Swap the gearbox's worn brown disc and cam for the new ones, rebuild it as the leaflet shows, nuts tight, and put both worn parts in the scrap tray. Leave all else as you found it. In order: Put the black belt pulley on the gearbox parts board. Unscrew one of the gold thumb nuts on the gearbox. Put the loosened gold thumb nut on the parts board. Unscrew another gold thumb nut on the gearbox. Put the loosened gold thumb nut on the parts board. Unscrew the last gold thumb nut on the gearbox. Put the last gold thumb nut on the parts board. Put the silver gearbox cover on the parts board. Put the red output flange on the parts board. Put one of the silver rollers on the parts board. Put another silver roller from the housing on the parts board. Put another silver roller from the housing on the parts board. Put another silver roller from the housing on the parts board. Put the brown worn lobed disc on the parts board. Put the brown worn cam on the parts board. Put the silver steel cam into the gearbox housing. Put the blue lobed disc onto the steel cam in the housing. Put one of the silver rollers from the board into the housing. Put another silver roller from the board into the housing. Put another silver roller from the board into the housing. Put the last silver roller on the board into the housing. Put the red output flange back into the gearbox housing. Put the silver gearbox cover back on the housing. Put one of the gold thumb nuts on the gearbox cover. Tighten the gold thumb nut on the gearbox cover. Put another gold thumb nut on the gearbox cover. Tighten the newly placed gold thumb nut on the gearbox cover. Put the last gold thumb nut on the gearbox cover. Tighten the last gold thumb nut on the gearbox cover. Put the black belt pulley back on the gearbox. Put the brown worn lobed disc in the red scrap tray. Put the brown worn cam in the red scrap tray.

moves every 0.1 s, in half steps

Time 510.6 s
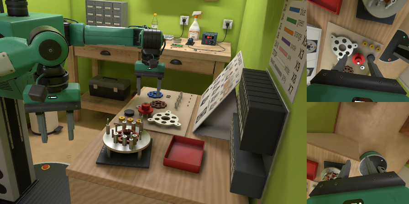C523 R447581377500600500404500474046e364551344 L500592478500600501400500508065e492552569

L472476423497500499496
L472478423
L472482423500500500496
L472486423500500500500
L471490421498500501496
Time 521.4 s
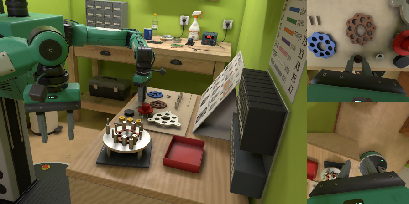C523 R447580377500600500404500474046e364551344 L494619527500600500457500410024e476563618

L498498501
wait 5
L500498500
hold
hold
hold
L498500501
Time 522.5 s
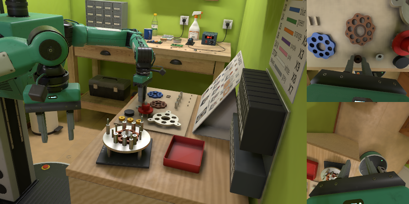C523 R447580377500600500404500474046e364551344 L494618526500600500457500410024e476563618

L498504501
L499506503
L499506503
L499506503
L498506501
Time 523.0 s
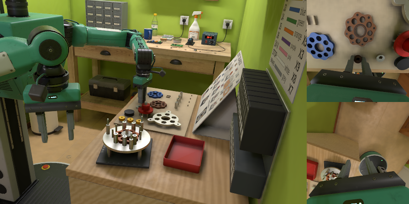C523 R447580377500600500404500474046e364551344 L494620526500600500457500410024e476564618

L498504501
L498504501
L499498503
hold
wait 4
L498498501500500500514
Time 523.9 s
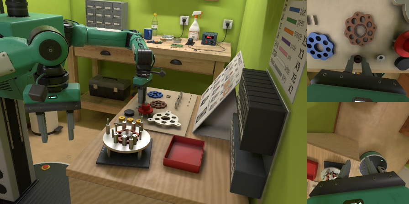C523 R447580377500600500404500474046e364551344 L494621526500600500457500410024e476564618

L498498501500500500511
hold
hold
hold
hold
L499500503500500500507
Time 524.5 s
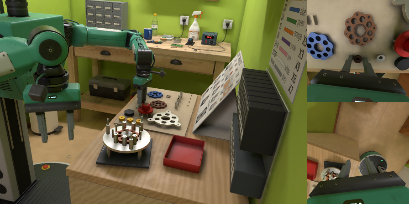C523 R447580377500600500404500474046e364551344 L494621526500600500457500410035e476564618

hold
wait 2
L498488501
L498476501
L498462501
L497456497500498500500
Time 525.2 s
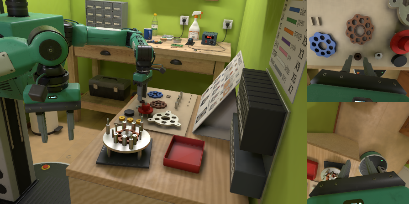C523 R447580377500600500404500474046e364551344 L494615526500600500457500410035e476562618

L494464483500496500500
L491476467500496500500
L492488456500496500500
L491494454500494500500
L489498453500494500500
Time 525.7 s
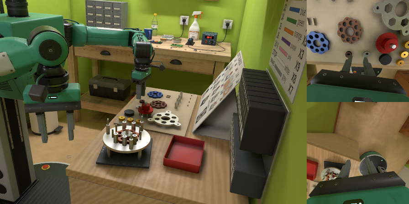C523 R447581377500600500404500474046e364551344 L492611516500600500461500408035e481561610

L489502453499496498500
L492510463499496498500
L494516477e509504476
L496518493
L496514501
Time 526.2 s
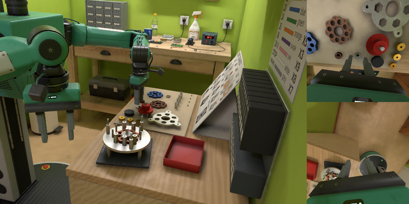C523 R447580377500600500404500474046e364550344 L491614509500600500463500407035e484562602

L499508503
hold
hold
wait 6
L497502503
L497506503500498500500
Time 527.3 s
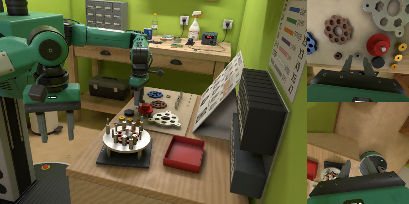C523 R447581377500600500404500474046e364550344 L491615509501600500463500407035e484563602

L497508503
L499508503500498500500
L499510503
L499510503
L499508503
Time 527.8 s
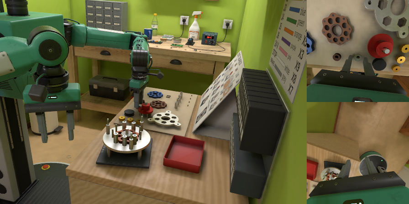C523 R447581377500600500404500474046e364550344 L491618510500600500464500407035e484564602

L499508503500498500500
L499508503
L499508503
L499508503
L499504503
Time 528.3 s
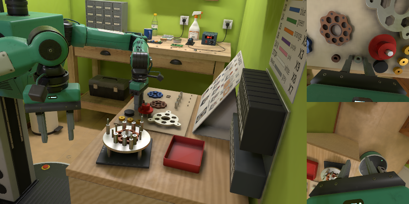C523 R447581377500600500404500474046e364550344 L491621510500600500465500406035e484565602

hold
hold
L499498503498500501494
hold
hold
L498498501500500500494
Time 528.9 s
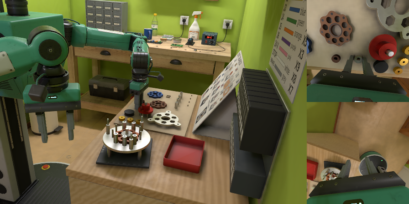C523 R447580377500600500404500474046e364550344 L491620510500600500465500406029e483565603

hold
L499500503500500500494
L499500503
hold
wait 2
L499480503
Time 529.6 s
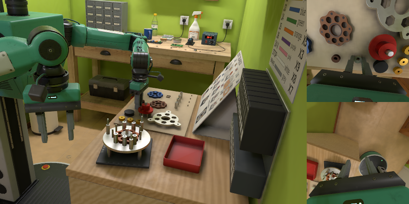C523 R447581377500600500404500474046e364550344 L491620510500600500465500406024e483566603

L499460503
L500434500
L499420498
L499416496500504500500e509454489
L498422488500508500500
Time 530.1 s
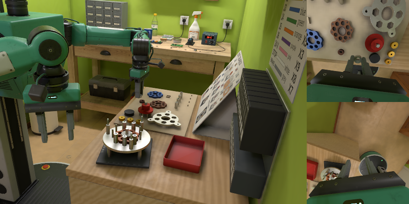C523 R447581377500600500404500474046e364551344 L491604509500600500464500407024e485557602

L497444473502518499500
L497468459500528500500
L497484453500532500500
L498486450500534500500
L497484448500534500500
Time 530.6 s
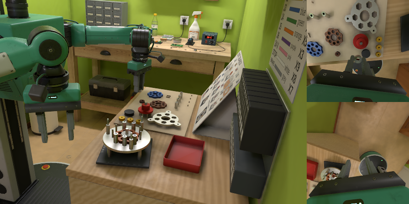C523 R447581377500600500404500474046e364552344 L490595498500600500443500418024e489553590

L495486447500534500500
L495486449497534499500
L497486448497534499500
L497486448499534498500
L495486449500534500500
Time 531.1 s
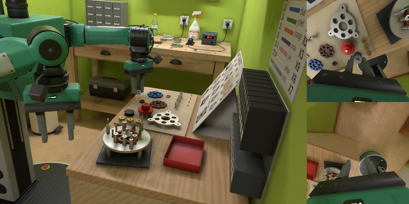C523 R447580377500600500404500474046e364552344 L490592484500600500420500440024e491551576

L495484449500534500500e503486446
Re502494499 L495484449500534500500
L495484449499534498500
L495484447497534499500
L495488449498534501500
